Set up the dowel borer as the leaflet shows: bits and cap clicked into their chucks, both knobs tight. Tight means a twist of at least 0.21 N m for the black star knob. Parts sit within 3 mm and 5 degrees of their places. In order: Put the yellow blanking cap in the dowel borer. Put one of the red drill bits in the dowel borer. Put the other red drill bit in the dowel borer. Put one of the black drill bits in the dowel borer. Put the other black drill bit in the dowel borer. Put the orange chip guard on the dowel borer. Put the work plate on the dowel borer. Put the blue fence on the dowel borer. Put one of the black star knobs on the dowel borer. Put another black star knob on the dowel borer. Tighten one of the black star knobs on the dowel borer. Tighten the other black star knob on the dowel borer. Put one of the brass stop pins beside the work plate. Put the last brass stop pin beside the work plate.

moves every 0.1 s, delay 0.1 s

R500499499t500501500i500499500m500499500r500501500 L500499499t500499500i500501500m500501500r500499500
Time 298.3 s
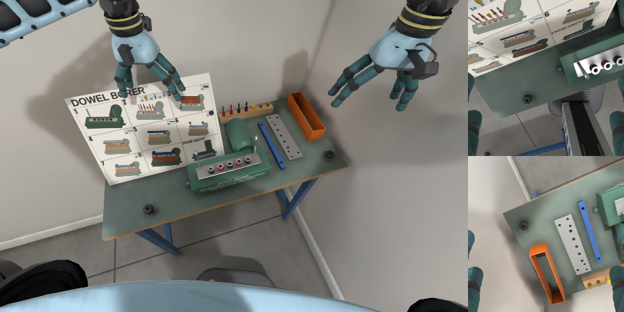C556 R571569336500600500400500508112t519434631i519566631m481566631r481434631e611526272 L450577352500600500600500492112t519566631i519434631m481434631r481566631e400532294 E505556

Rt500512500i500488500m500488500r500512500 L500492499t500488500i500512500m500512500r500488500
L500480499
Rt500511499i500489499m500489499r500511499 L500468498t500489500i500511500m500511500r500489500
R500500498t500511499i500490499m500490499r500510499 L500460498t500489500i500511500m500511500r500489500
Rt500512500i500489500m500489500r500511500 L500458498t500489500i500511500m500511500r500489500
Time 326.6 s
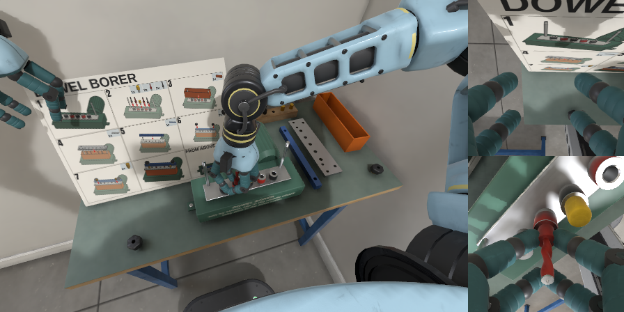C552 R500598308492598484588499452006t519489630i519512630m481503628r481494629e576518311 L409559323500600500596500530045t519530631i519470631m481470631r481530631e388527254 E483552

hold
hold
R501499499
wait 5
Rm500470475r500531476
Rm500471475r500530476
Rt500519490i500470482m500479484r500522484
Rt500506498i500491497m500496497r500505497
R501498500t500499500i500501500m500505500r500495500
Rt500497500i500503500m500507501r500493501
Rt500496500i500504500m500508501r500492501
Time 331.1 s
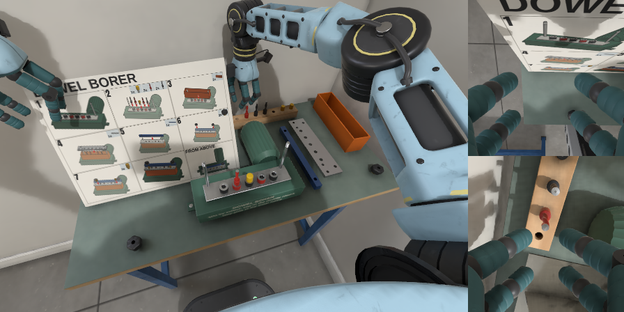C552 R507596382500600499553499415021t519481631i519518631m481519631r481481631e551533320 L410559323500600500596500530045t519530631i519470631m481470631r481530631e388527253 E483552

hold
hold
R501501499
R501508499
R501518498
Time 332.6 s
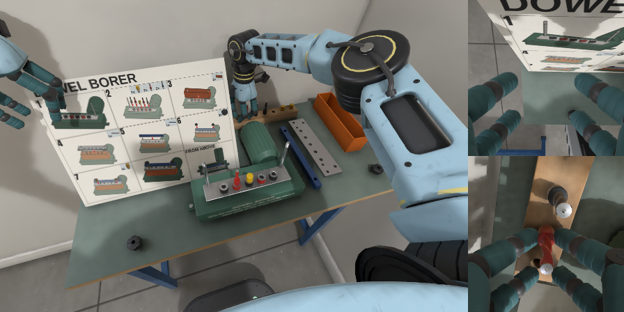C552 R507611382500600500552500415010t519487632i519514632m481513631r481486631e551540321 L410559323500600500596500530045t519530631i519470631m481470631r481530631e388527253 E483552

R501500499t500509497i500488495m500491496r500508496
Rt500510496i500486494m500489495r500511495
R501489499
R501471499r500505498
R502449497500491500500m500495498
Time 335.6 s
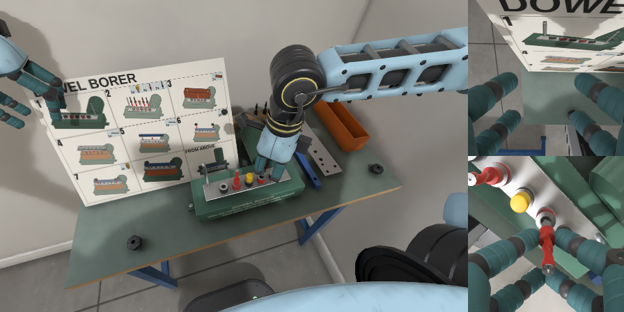C552 R521592314500600500547500588008t519489631i519513631m481505628r481493628e596527304 L409559323500600500596500530045t519530631i519470631m481470631r481530631e388527253 E483552

R499506499
R500506499501500500500
R500506499
R501506499
hold
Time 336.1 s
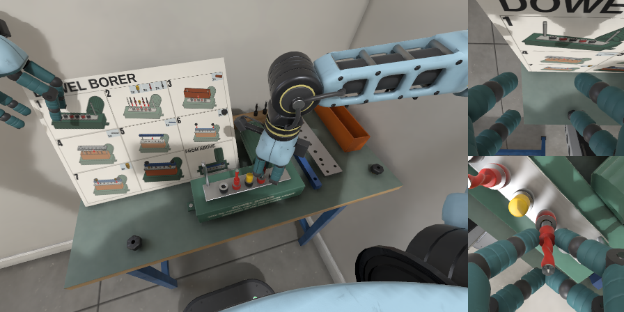C552 R521594314500600501547499588008t519489631i519513631m481505628r481493628e596527304 L409559323500600500596500530045t519530631i519470631m481470631r481530631e388527253 E483552

R500502499
hold
hold
hold
R501503499t500515493i500475487m500486492r500514492
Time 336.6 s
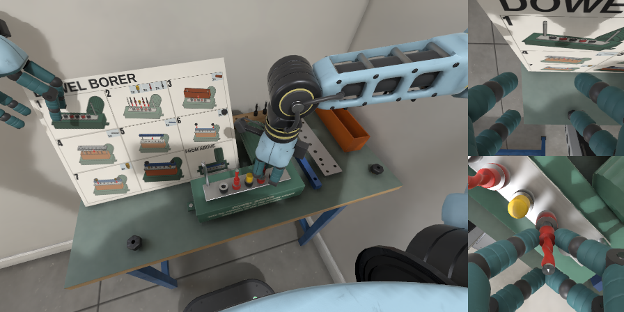C552 R521595314500600501547499588008t519489631i519513631m481505628r481493628e596528305 L409559323500600500596500530045t519530631i519470631m481470631r481530631e388527253 E483552

R501507499t500523487i500464476m500474482r500526483e498499501
R501510499t500526484i500460470m500470477r500530478
R500512499
R500513499
R500513499
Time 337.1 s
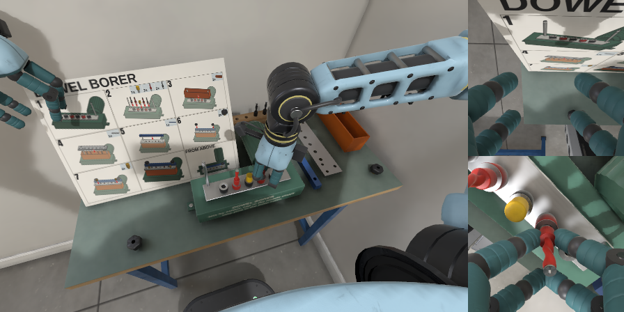C552 R521598314500600501547499588006t519490630i519512630m481504628r481494627e595528305 L409559323500600500596500530045t519530631i519470631m481470631r481530631e388527254 E483552

R501511499
hold
hold
hold
R501501499
R501496499
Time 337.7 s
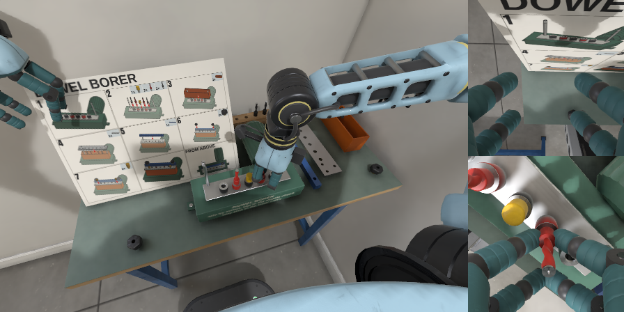C552 R521599314499600502548499588006t519490630i519512630m481504628r481494627e595529306 L409559324500600500596500530045t519530631i519470631m481470631r481530631e388527254 E483552

R500495499
R500496499
hold
hold
R500499498
hold
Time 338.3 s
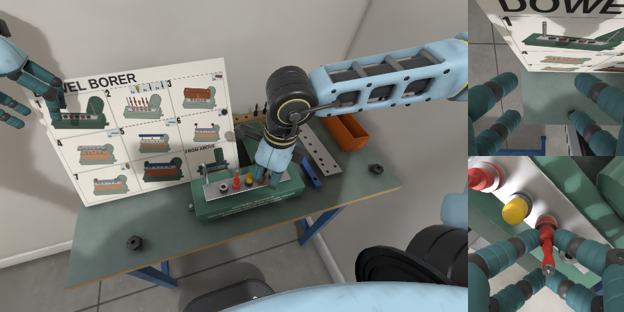C552 R521599314501600501547499588006t519490630i519512630m481504628r481494627e595528305 L410559323500600500596500530045t519530631i519470631m481470631r481530631e388527253 E483552

hold
hold
R500499499
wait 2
Rm500472478r500527479
Rt499525486m500473478
Rm500474478
Rr500526479
Rm500475478r500525479
Rt500521489i500466478m500481484r500519484
Rt500508497i500486494m500496496r500504496
R500498499t500499500i500501500m500507501r500493501
Rt500497500i500503500m500509502r500491502
R501498499t500496500i500504500m500510502r500491502
Rm500505501r500495501
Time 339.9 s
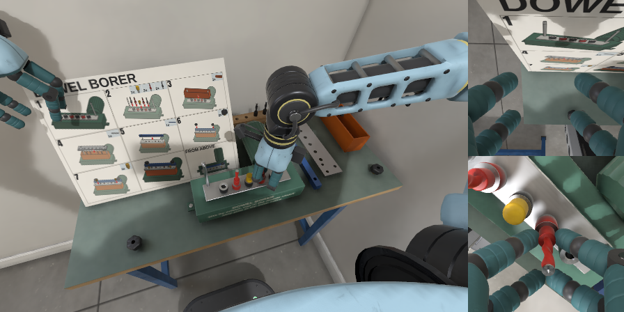C552 R521599314500600501548499588011t518487630i519515631m481509626r481490626e595528305 L409559323500600500596500530045t519530631i519470631m481470631r481530631e388527253 E483552

Rm500503501r500498501
Rt500498500m500503502r500497502
R500498499t500498500i500501500m500505503r500496503
R500484499t500498501r500496503
R500466499m500503502
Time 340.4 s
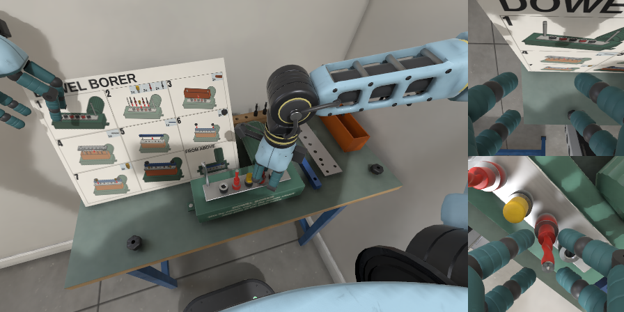C552 R521598314500600501547499588018t518483630i519518631m481517629r481482629e595528305 L409559323500600500596500530045t519530631i519470631m481470631r481530631e388527253 E483552

R500445501500499500500t500499500
R501432505500498500500t500499500e501480489
R503429519499497500500
R505434535499495500500
R508450553499494500500
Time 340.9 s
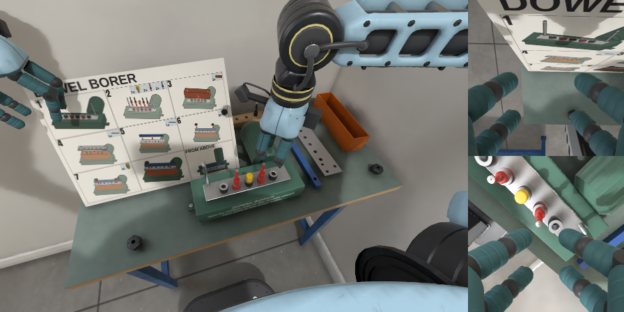C552 R521578316500600501546499589020t518482631i519518631m481520631r481481631e596523302 L409559323500600500596500530045t519530631i519470631m481470631r481530631e388527253 E483552

R510467568500494500500m500499500r500501500
R512483577500494499500e480497513
R513493581501494499500
R514497583501494499500
R514500583501494500500
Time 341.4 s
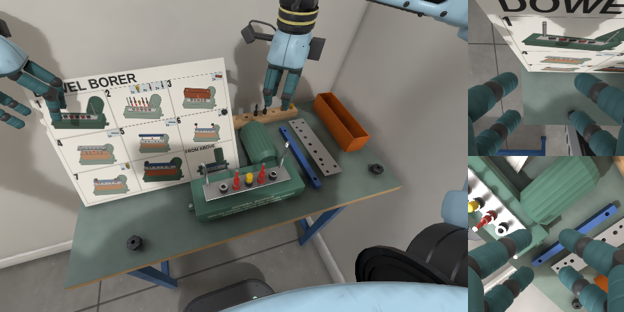C552 R524564342500600499539501592020t518481631i519518631m481519631r481481631e590521305 L409559323500600500596500530045t519530631i519470631m481470631r481530631e388527253 E483552

R514505583502494500500
R513513580502494500500
R512529572502494499500
R510546561502494499500
R508560545502495499500
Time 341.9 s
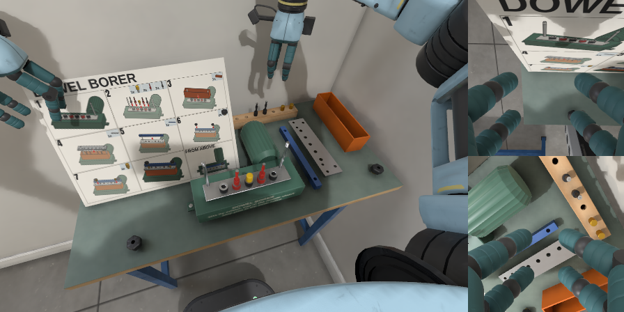C552 R530569377499600498530502595020t518481631i519518631m481519631r481481631e574525314 L410559323500600500596500530045t519530631i519470631m481470631r481530631e388527253 E483552

R506566530503495499500e481528513
R504562517503496500500
R502553508502496500500
R502535503
R501519500
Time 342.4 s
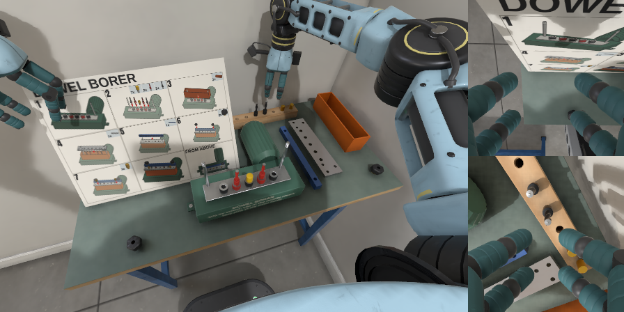C552 R531593388500600499524501597020t518481631i519518631m481519631r481481631e566535320 L410559323500600500596500530045t519530631i519470631m481470631r481530631e388527253 E483552

hold
hold
hold
hold
R500509499
R500519499
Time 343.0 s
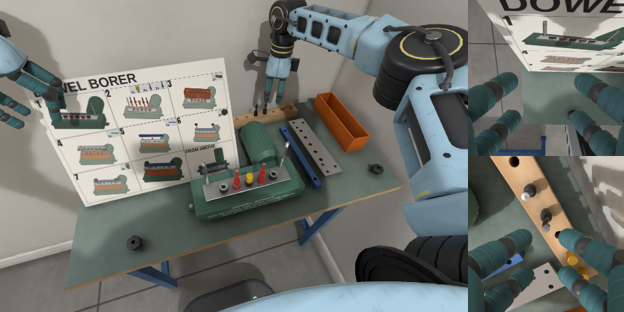C552 R531596388500600500523500597020t518481631i519518631m481519631r481481631e567537320 L410559323500600500596500530045t519530631i519470631m481470631r481530631e388527253 E483552

R501528498
R501532498
R501531498
R500526499501499500500t500505500i500496500m500496500r500504500
R500518499
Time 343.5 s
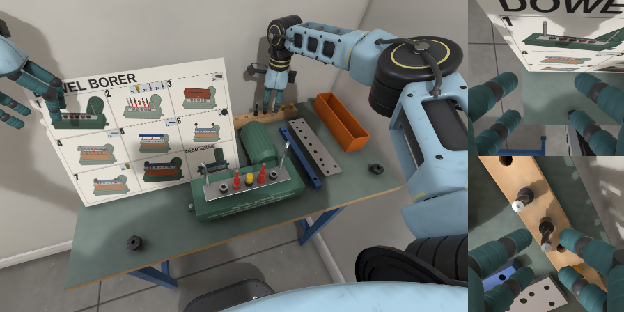C552 R531605388500600500523500597020t518481631i519518631m481519631r481481631e567542321 L410559323500600500596500530045t519530631i519470631m481470631r481530631e388527253 E483552

R500510499t500505500i500496500m500495500r500504500
Rt500505500i500496500m500495500r500504500
Rt500501500i500496500r500504500
Rt500502500i500498500m500499500r500501500
Rt500505498i500494497m500495498r500504498
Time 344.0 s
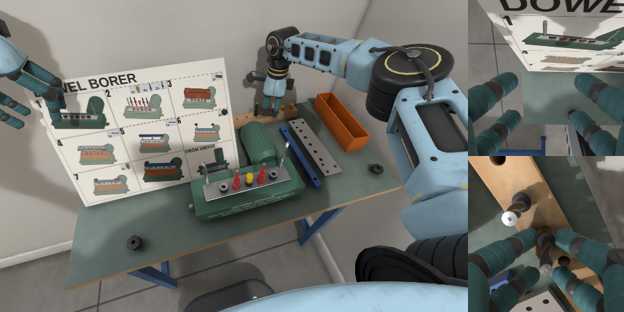C552 R531611388500600500523500597011t518487632i519514631m481512631r481488631e567544321 L410559323500600500596500530045t519530631i519470631m481470631r481530631e388527253 E483552

Rt500508496i500489495m500491496r500509496
Rt500509496i500487495m500490495r500510496
R501490498t500509497i500487495m500492497r500508497
R501472498
R500450497
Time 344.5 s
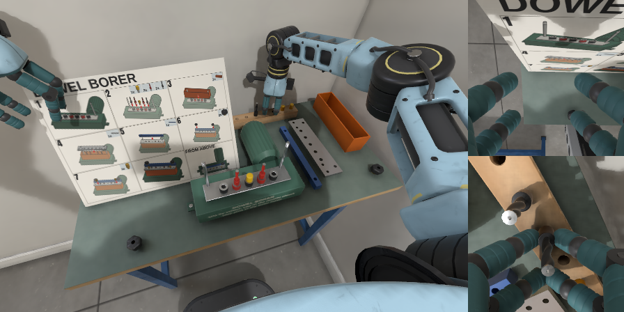C552 R531610388500600500523500597009t518488631i519513631m481506628r481493628e567544321 L410559323500600500596500530045t519530631i519470631m481470631r481530631e388527253 E483552

R500432494500499500500
R500423485
R499422472500498500500
R499431455499498500500e529466482
R499448438499498500500e540471477
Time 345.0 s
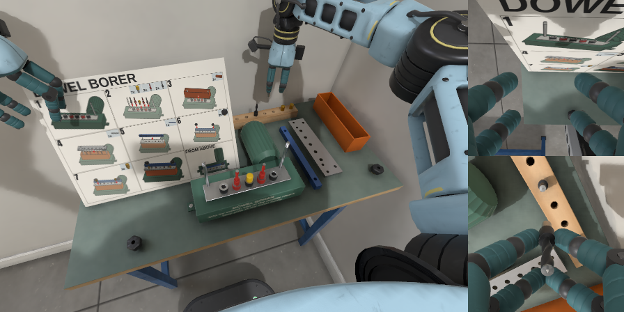C552 R531583383500600501521499598009t518488631i519513631m481506629r481493628e571533318 L410559323500600500596500530045t519530631i519470631m481470631r481530631e388527253 E483552

R499466424499498500500e547480473
R498483416499498500500e547490473
R498493412499497500500e544497473
R498498411
R498502410498497500500
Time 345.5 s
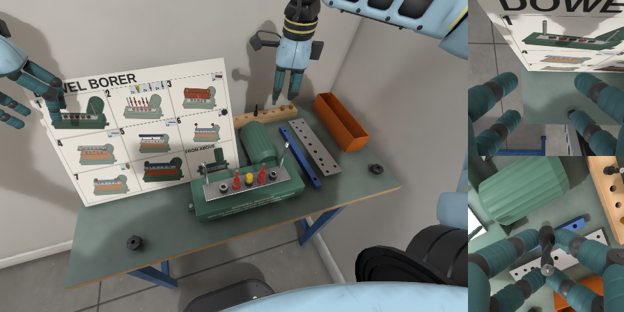C552 R530572357500600502518498598009t518488631i519513631m481506629r481493628e590525307 L410559323500600500596500530045t519530631i519470631m481470631r481530631e388527253 E483552

R497508411
R498520420498498500500
R498537435498498500500e516513490
R499547456e511513495
R499550475
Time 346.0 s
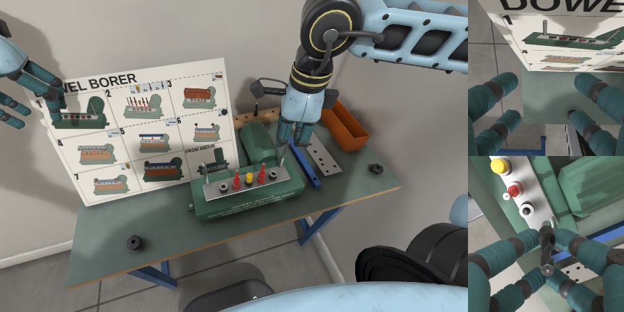C552 R529577324500600503515497599009t518488631i519513631m481506629r481493628e602529299 L409559323500600500596500530045t519530631i519470631m481470631r481530631e388527254 E483552

R500540488
R500524494
hold
R501503498
hold
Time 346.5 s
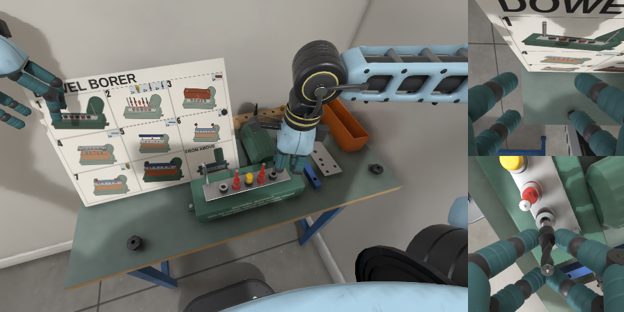C552 R529592318500600501514499599009t518488631i519513631m481506629r481493628e603533299 L409559323500600500596500530045t519530631i519470631m481470631r481530631e388527253 E483552

hold
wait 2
R499501499
R499503499499500500500
R499505499
R500506499
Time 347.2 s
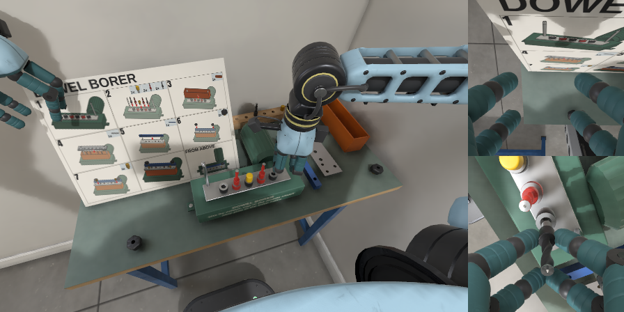C552 R529592318500600500514500599009t518488631i519513631m481506629r481493628e604533300 L409559323500600500596500530045t519530631i519470631m481470631r481530631e388527253 E483552

R500506499
R500506499
hold
R500502499
hold
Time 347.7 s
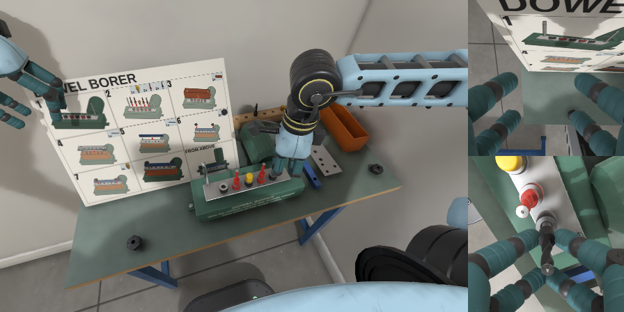C552 R529595318500600500514501599009t518488631i519513631m481506629r481493628e603534300 L409559323500600500596500530045t519530631i519470631m481470631r481530631e388527253 E483552

hold
R501504499t500515493i500476488m500485491r500515492
R501507499t500524487i500465477m500473481r500527482
R501510499t500527484i500461472m500470477r500531477
R500512499t500527484i500460472m500469477r500531477
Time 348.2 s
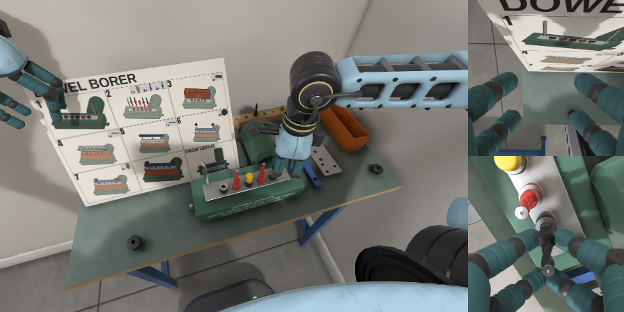C552 R529596318500600500514500599007t518489631i519513631m481505628r481494628e603534300 L409559323500600500596500530045t519530631i519470631m481470631r481530631e388527253 E483552

R500513499
R500513499i500460471
R501512499500500499500i500461472
hold
hold
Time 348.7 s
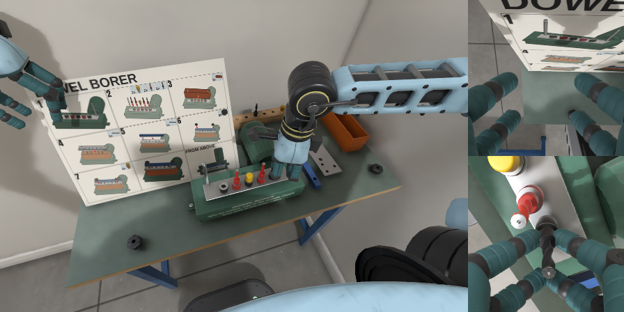C552 R529599318499600500514500599006t518490630i519512630m481504628r481495628e603535301 L409559324500600500596500530045t519530631i519470631m481470631r481530631e388527254 E483552

hold
R501501499
R501496499
R501496499
hold
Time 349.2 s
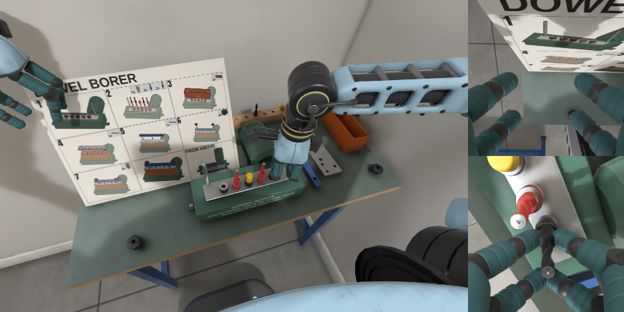C552 R529599318500600500514500599007t518490630i519512630m481504628r481495628e603535301 L409559324500600500596500530045t519530631i519470631m481470631r481530631e388527254 E483552

R501497499t500524486i500464476m500473480r500527480
Rt500527483i500461472m500470476r500530476
Rt500527484r500530477
hold
R500499499
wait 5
Rm500471476r500529477
hold
Rt500520490i500470483m500479485r500521485
Rt500506498i500491497m500496497r500504497
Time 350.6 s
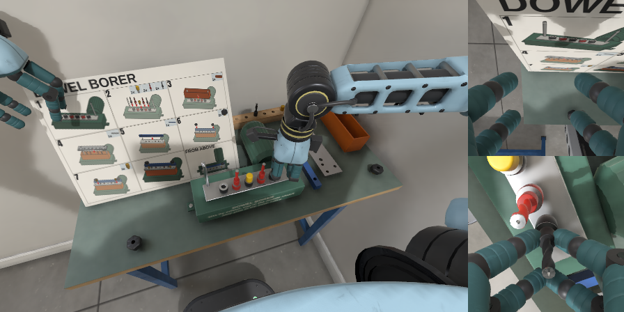C552 R529599317500600500514500599007t519489630i519513630m481505628r481495628e603535301 L409559323500600500596500530045t519530631i519470631m481470631r481530631e388527253 E483552

R501498499t500499500i500501500m500505500r500495500
Rt500497500i500503500m500507501r500493501
Rt500495500i500505500m500510501r500491501
Rt500495500i500505500m500510502r500491502
Rt500496500i500503500m500508502r500492502
Ri500501500m500505502r500495502
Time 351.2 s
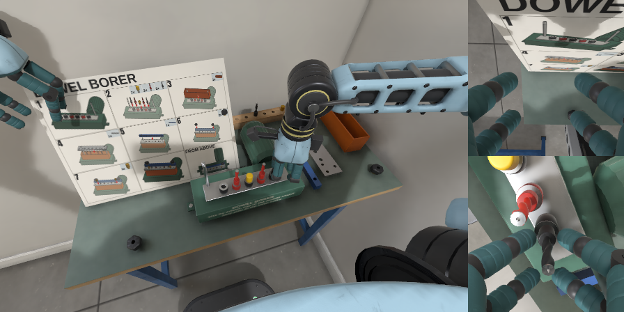C552 R529598318500600500514500599018t519484631i519518631m481514629r481486629e603535301 L409559323500600500596500530045t519530631i519470631m481470631r481530631e388527253 E483552

hold
hold
R500496499
R500480499
R500460500
R501440503
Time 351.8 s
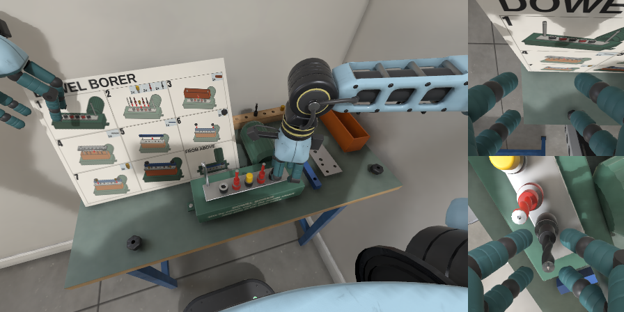C552 R529597317500600500514500599021t519482631i519519631m481519631r481481631e603534300 L409559323500600500596500530045t519530631i519470631m481470631r481530631e388527253 E483552

R503430510500501500500m500499500r500501500
R508436529e494481498
R513450550500502500500e490484503
R517470568e486489509
R517485578500502499500
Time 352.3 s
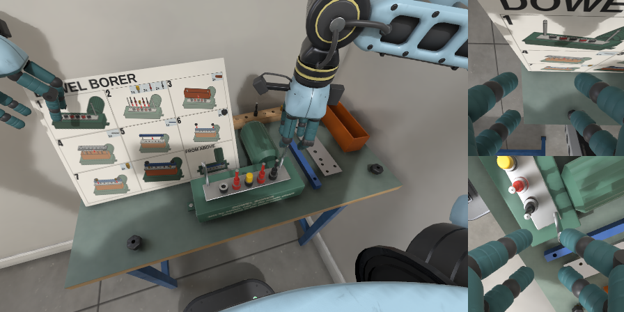C552 R530575323500600500515500599021t519482631i519519631m481518631r481481631e602528299 L409559323500600500596500530045t519530631i519470631m481470631r481530631e388527254 E483552

R511495583500502499500
R502498585501502499500
R490500584502502499500
R480504581502503500500e435496534
R474517575
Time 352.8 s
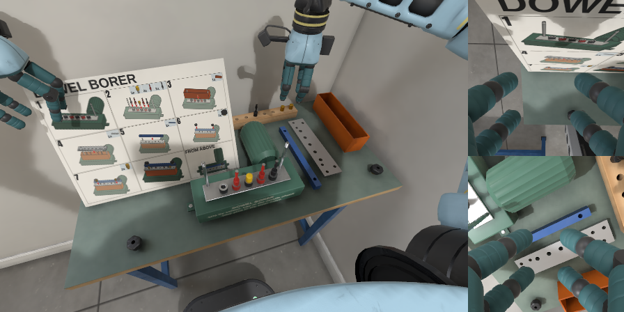C552 R534569358500600498518502598021t519482631i519519631m481518631r481482631e589526308 L409559323500600500596500530045t519530631i519470631m481470631r481530631e388527253 E483552

R473533567503502500500
R478551550503502499500
R484561534503502499500
R492561518
R496551509502501500500
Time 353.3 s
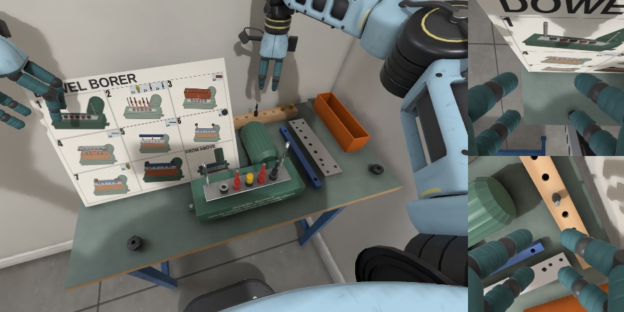C552 R524583383500600498522502598021t519482631i519519631m481518631r481482631e565532319 L410559323500600500596500530045t519530631i519470631m481470631r481530631e388527253 E483552

R499533503
hold
hold
hold
hold
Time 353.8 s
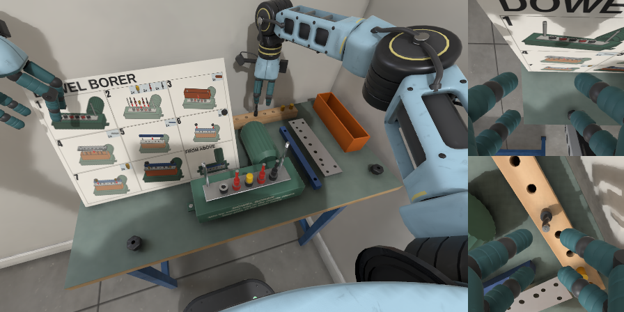C552 R523596386500600499523501597021t519482631i519519631m481518631r481482631e563538320 L410559323500600500596500530045t519530631i519470631m481470631r481530631e388527253 E483552

R501502499
R501509498501501500500
R501518498
R501527498
R500532499
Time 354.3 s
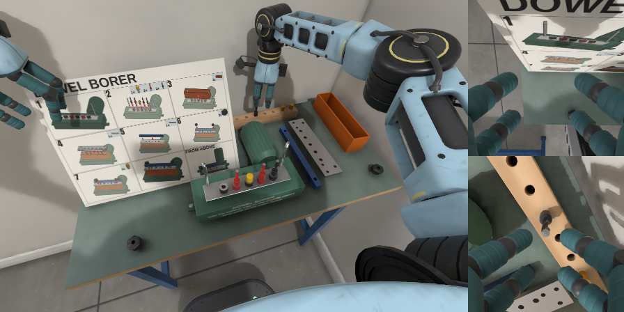C552 R523598386500600500523500597021t519482631i519519631m481518631r481482631e564539321 L410559323500600500596500530045t519530631i519470631m481470631r481530631e388527253 E483552

R501531499
R500527499t500504500i500495500m500496500r500504500
R501518498
R500510498t500504500i500495500m500496500r500504500
Rt500504500i500495500m500496500r500504500
